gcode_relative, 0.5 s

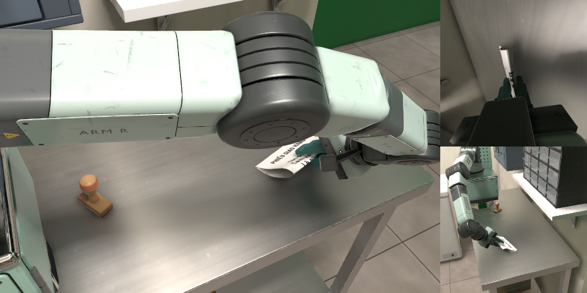R 579 14 33, -21 68 -70, 21 -67 -71, 15. Camera 182 -374 572, 33 63 -71, 90 -44 3

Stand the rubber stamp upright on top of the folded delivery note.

G91 G1 X-0.6 Y1.6 Z1.8 A-0.9 B-0.3 C-0.1 S40.2
